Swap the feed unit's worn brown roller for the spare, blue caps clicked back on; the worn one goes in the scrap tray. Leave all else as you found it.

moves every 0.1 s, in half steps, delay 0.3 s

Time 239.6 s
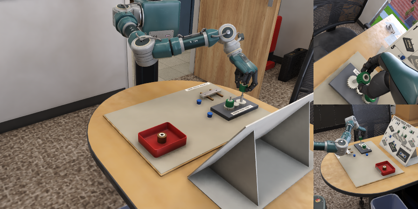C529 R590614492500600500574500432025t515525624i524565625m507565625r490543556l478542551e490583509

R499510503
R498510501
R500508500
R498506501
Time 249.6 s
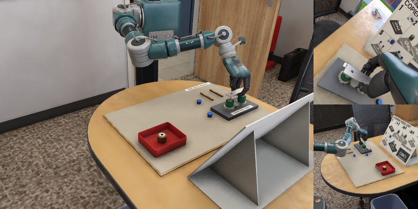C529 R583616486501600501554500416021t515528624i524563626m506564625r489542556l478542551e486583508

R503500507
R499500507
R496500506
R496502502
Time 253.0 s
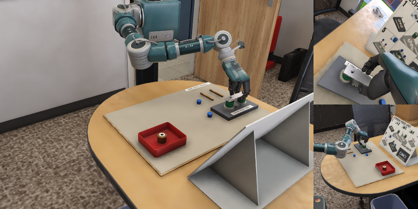C529 R583620486501600501554500416032t515523624i523571625m507570625r490541560l478540554e486585508

R449450522
R420466531
R405486538501498502500e415504485
R398504542e409508490
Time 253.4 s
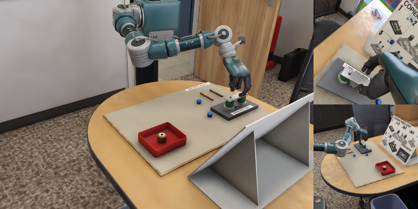C529 R582614487501600501554500416032t515523624i524571625m507570625r490540565l478539559e485583508

R395512541499498503500
R409530536
R431556528
R459564517502500504500
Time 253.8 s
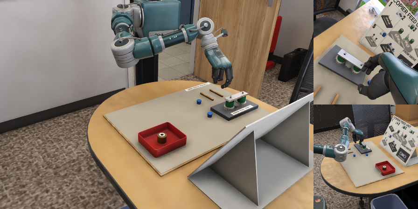C529 R563610494501600500555500416032t515523624i524571625m507570625r490540566l478539559e469583505

R482552509
R497530504
hold
hold
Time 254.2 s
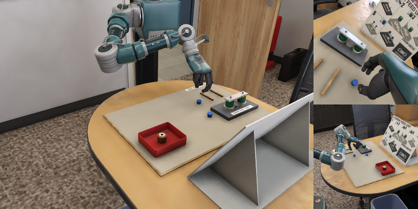C529 R548620499500600500555500417032t515523624i524571625m507570625r490540566l478539559e454590506

hold
R503522501
R504542498500498500500
R502548499
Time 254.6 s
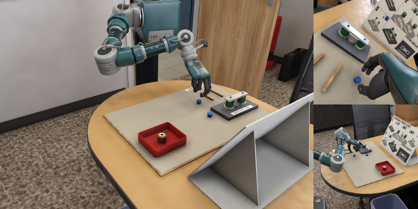C529 R547623499500600500555500417032t515523624i524571625m507570625r490540566l478539559e453592507

R500536500
R501522502
Re497498499
hold
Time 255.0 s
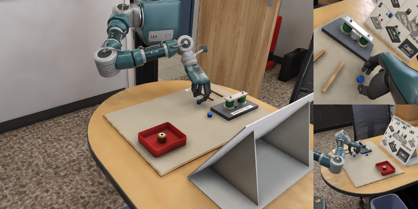C529 R548630499500600500556501417032t515523624i524571625m507570625r490540566l478539559e452595508

hold
R501498502t500502500i500498500m500498500
R500496500t500504500i500495500m500496500
Rt500504500m500496500
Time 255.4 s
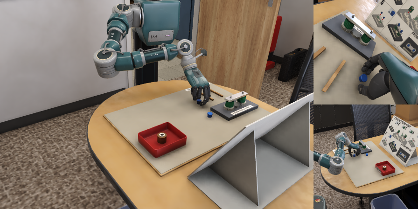C529 R548633499500600500556500417032t515523624i524571625m507570625r490540566l478539559e452596508

Rt500504500i500495500m500496500
Rt500504500i500495500m500496500
Ri500495500m500496500
Rt500504500i500495500m500495500
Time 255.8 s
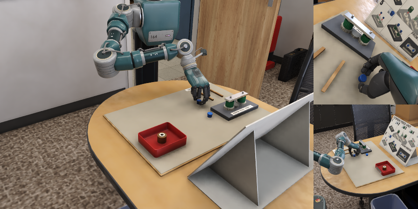C529 R547632499500600500556500417024t515527624i524566625m507566625r490540566l478539559e451595508

Rt500504500i500495500m500495500
Rt500499500i499500500m500495500
R501496502t500501500i499498500m499500500
R501478502t501507498i499496499m499498499r500500499
